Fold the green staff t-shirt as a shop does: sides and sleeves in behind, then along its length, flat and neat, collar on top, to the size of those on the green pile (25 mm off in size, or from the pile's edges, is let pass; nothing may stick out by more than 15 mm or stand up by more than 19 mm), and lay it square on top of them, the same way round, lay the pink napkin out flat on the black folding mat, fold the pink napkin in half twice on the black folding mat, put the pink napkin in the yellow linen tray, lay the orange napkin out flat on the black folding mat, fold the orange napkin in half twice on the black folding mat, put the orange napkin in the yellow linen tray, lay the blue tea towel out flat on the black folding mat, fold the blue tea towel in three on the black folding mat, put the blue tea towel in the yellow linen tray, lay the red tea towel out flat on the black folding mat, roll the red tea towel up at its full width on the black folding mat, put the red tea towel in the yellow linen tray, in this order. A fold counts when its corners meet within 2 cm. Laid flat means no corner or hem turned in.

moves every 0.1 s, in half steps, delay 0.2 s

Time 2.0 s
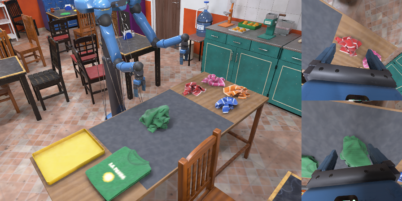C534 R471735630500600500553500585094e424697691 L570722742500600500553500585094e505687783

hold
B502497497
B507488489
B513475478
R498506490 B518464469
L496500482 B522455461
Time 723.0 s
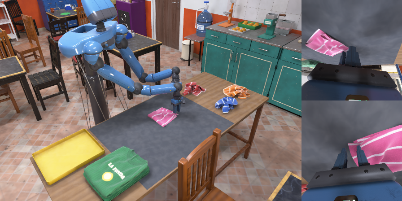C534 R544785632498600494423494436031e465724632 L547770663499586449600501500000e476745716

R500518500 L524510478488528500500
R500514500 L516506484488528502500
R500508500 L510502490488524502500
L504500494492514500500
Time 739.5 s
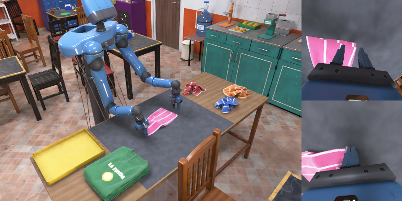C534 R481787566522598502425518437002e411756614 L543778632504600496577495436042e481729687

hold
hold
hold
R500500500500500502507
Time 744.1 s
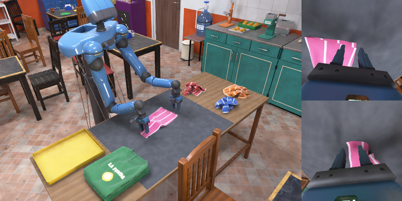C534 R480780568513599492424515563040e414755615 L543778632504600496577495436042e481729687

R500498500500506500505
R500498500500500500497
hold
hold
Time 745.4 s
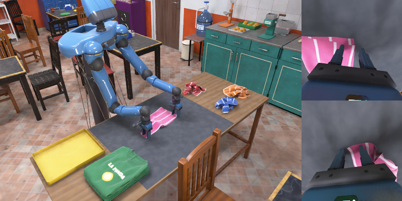C534 R482789565499600501436498577047e420753610 L542788624500600501568501427047e485719679

R500508502 L502508500
R500508500 L502506498
hold
hold
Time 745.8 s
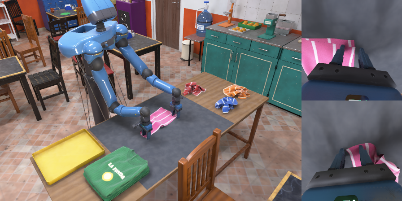C534 R482791566499600501436499577044e420753611 L542791625500600500568500427044e485718679

R500508500500500500494 L500502500500500500493
hold
R502508498500500500497
R502508498500500500490 L502504498500500500494
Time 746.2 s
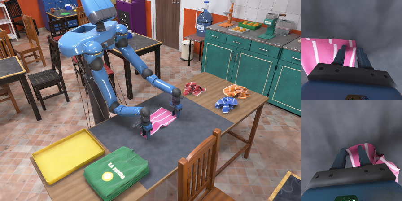C534 R482791566499600501436499577038e420753610 L542791625500600500568500427037e485718679

hold
hold
hold
R500508500500500498495 L502502498500500500491
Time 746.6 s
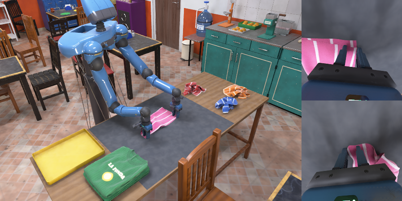C534 R482791566499600501436498577029e420753610 L542791625500600500568500427032e485717678

L502502498500500500490
R500508498
L502502500498500500503
R500508498500500500492 L502502500498500500496
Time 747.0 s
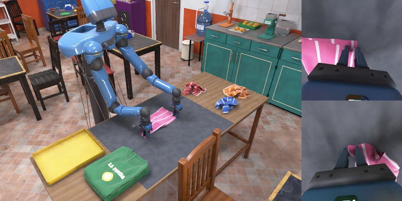C534 R482791566499600501436499577024e420753610 L542791625500600501568500427022e485717678

hold
L500504498
hold
hold
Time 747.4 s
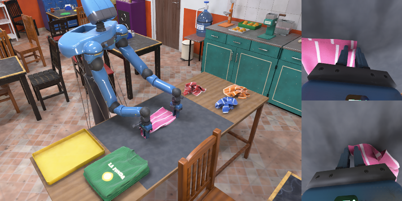C534 R482791566499600502436498577017e420753610 L542791625500600500568500427025e485718679

hold
R500508500498500500493 L500502498500500500492
hold
R500508498500500500500
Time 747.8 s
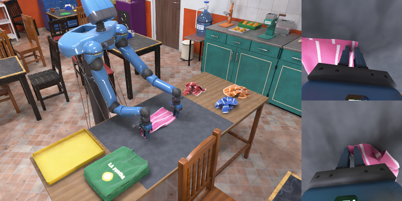C534 R482791566499600501436499577017e420753610 L542791625500600500568500427012e485718679

L502504500
R500508500
hold
R500508500500500500495 L502502498502500500497
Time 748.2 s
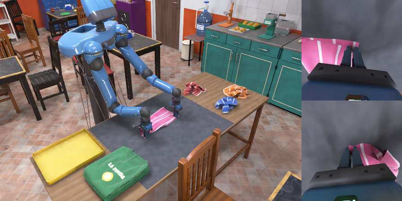C534 R482791565499600501436499577012e420753610 L542791625500600500568500427011e485718679

L500502500502500500504
L500504500
L502504498500500500515
hold
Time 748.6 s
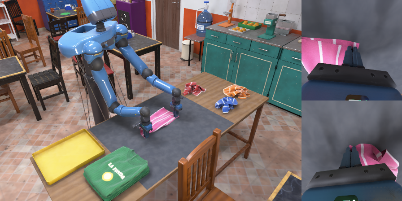C534 R482791565500600501436499577006e420753610 L542791625500600500568500427006e485717679

hold
R500508500500500500505
L500502500500500500488
R500508500502500500495 L500502502500500500479
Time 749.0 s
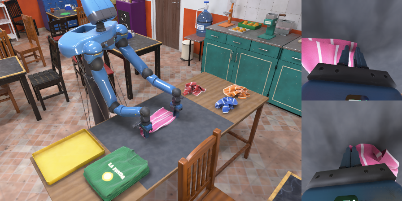C534 R482791565500600501436499577006e420753611 L542791624500600500568500427021e486717678

hold
hold
hold
hold
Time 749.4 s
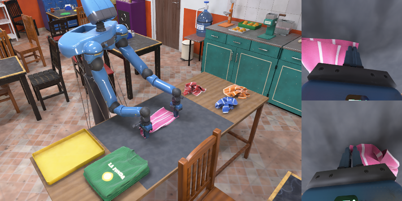C534 R482791565500600501436499576010e420753610 L542791625500600500568500427000e485717679

hold
hold
hold
hold
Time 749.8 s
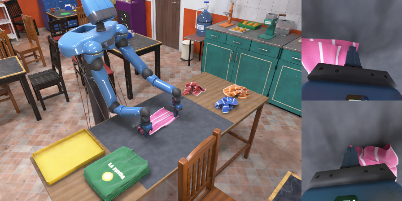C534 R482791565500600501436499577002e420753610 L542791625500600500568500427000e485717679

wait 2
L500502498500500500514
L500500498500500500509
L500496498
L500492500500500500519
L500492500
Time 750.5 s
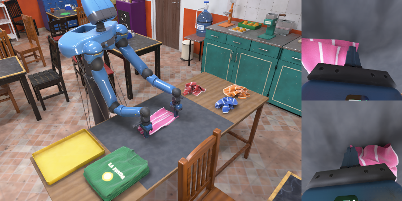C534 R482791565500600501436499577002e420753610 L542790625500600500568500427000e485718679

L502494500500500500516
L502494498
L502490498500500500519
L500486498
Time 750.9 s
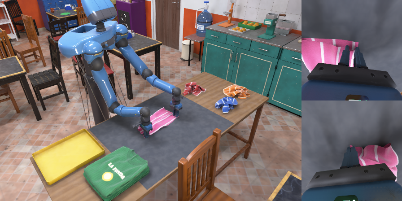C534 R482791565500600501436499577002e420753610 L542789625500600500568500427025e485718679

L500482500500500500507
L500480500
L502482500
L502490500
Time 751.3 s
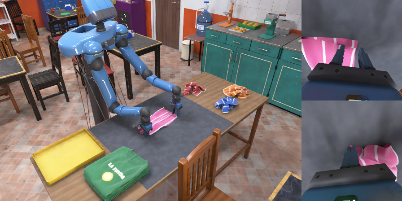C534 R482791565500600501436499577002e420753610 L542785625500600500568500427044e484719679

hold
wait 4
L502500498
hold
hold
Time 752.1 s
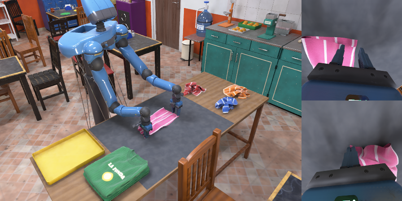C534 R482791565500600501436499577002e420753610 L542783625500600500568500427044e484719680

hold
L498512494500504500514
L498524490500506500500
L498524492
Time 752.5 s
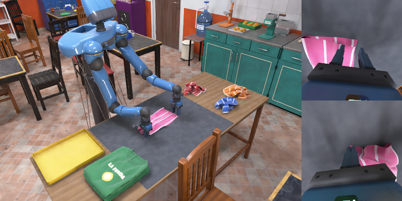C534 R482791565500600501436499577002e420753610 L543784625500600500568500427044e485719679

L498522496500502500500
L500520498
L502518498
L502512498
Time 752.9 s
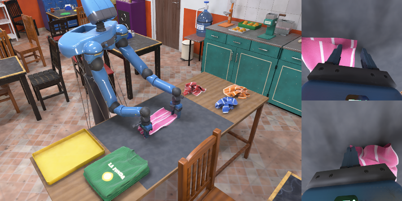C534 R482791565500600501436499577002e420753610 L542789623500600500566500425058e485717678

L500508498
hold
hold
hold
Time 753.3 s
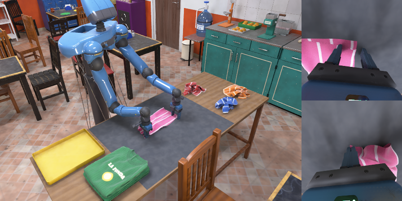C534 R482791565500600501436499577002e420753610 L542791623500600500566500425058e486715677

L500508500498500498493
hold
L500508500500500500500
hold
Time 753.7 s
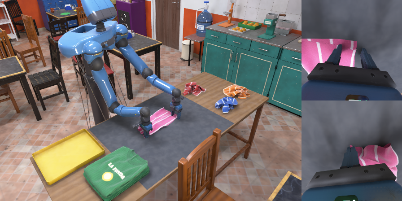C534 R482791565500600501436499576002e420753610 L542791623501600500566499425058e486716678

R498508500500500502500 L500508498500500500504
hold
L500508498498500500492
hold
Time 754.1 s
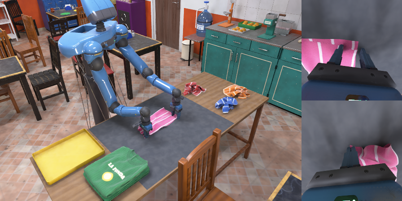C534 R482791565499600501436499576002e420753610 L542791623500600500566500425051e486715677

hold
hold
hold
hold
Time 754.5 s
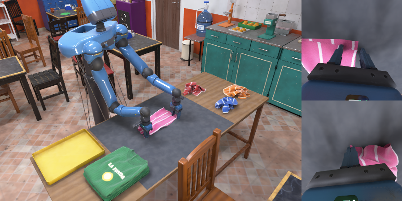C534 R482791565499600501436499577002e420753610 L542791623500600500566500425045e486715677

L500508500500500498490
L500508500500500498490
hold
hold
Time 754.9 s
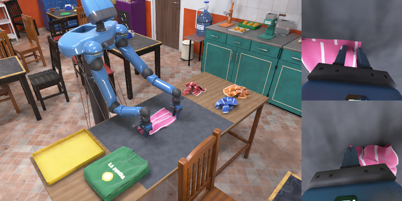C534 R482791565499600501436499577002e420753610 L542791623501600500566500425034e486716677

L500508498498500500494
hold
L500508500500500500493
L500508500500500500504
hold
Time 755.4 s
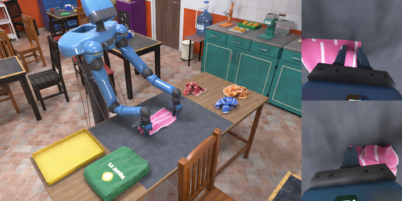C534 R482791565499600501436499577002e420753610 L542791623500600500566499425034e486716678

hold
L500508498500500500492
hold
L500508498500500500490
hold
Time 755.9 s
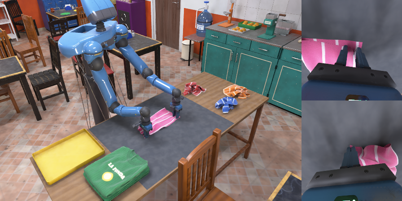C534 R482791565499600501436499577002e420753610 L542791623500600500566500425028e486716677

L500508500498500500494
L500508500498500498503
hold
L500508500500500500490
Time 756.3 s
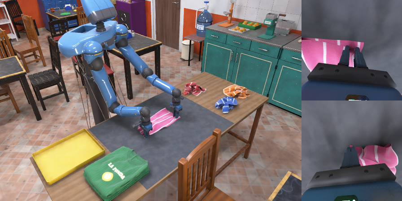C534 R482791565499600501436499577002e420753610 L542791623500600500566500425019e486716677

L500508500500500502490
L500508500500500500490
hold
L500508500500500500503
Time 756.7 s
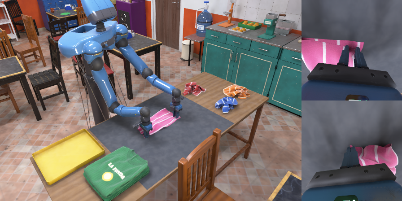C534 R482791565499600501436499577002e420753610 L542791623500600500566499425014e486716678

L500508500500500500496
hold
hold
hold
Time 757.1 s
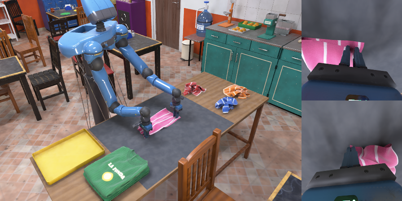C534 R482791565499600501436499577002e420753610 L542791623501600499566499425015e486716678

hold
hold
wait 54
R502500502498500494500 L502498500498500498500
R502488502494500490500 L504488500496502496500
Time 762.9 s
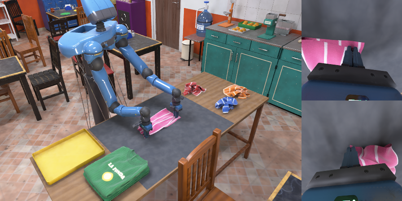C534 R482791565499600501436499577002e420753610 L542791623501600499566499425007e486716678

R504470502492500488500 L506470502494502494495
R506456504492500486500 L506456506492502494500
R506450506492498486500 L506452508492502494500
R508450506490498488500 L510452508494500494500
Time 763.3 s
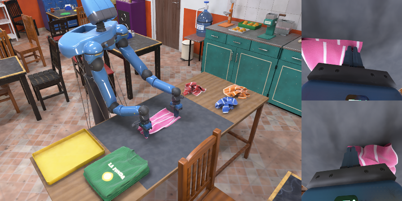C534 R483788565506600497436506576002e418754612 L543788623504600497565495424006e483721680

R512452504490500488500 L512452506492500494500
R516452502490500486500 L514454506490500494500
R518452506490498486500 L518452508490500494500
R520452510490498486500 L524450510490502494500
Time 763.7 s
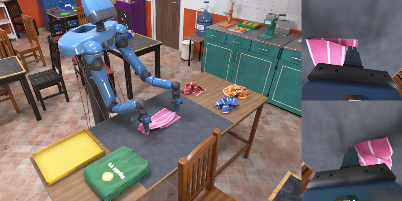C534 R485777567516598490437518575002e417754614 L545777625509599490564487424002e482726684

R524450512490498486500 L526450512488502494500
R528446514490498486500 L528450512488500494500
R530446516490498486500 L530450514490500494500
R530448516490498486500 L534448515490500492500
